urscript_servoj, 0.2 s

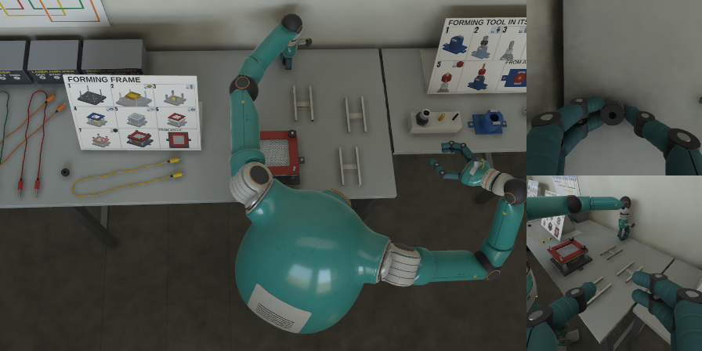R joints 48 60 25 118 -63 91 -109, 399 -217 321, 23 86 -45, 97 -24 4, 40, tips 0 -29 146, 12 28 146, -12 28 146. L joints 86 56 -57 47 -99 90 -137, 630 392 18, 0 0 -100, -83 -56 0, 22, tips 0 20 145, 12 -19 147, -12 -19 146. Torso joints 441. Base. Camera -384 29 1784, 31 12 -94, 47 -88 4
servoj([0.8415, 1.0422, 0.4347, 2.0599, -1.1062, 1.5863, -1.8957]) # right
rq_move(173) # right
set_thumb([0.000, -0.029, 0.146]) # right
set_index([0.012, 0.028, 0.146]) # right
set_middle([-0.012, 0.028, 0.146]) # right
servoj([1.4976, 0.9691, -0.9988, 0.8273, -1.7236, 1.5633, -2.3830]) # left
rq_move(211) # left
set_thumb([0.000, 0.020, 0.145]) # left
set_index([0.012, -0.019, 0.147]) # left
set_middle([-0.012, -0.019, 0.146]) # left
set_torso([0.441])
set_base([0.000, 0.000, 0.0000])

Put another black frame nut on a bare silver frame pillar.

rq_move(244) # left
set_thumb([0.000, 0.021, 0.145]) # left
set_index([0.012, -0.018, 0.147]) # left
set_middle([-0.012, -0.014, 0.146]) # left
set_base([0.000, 0.000, -0.0001])
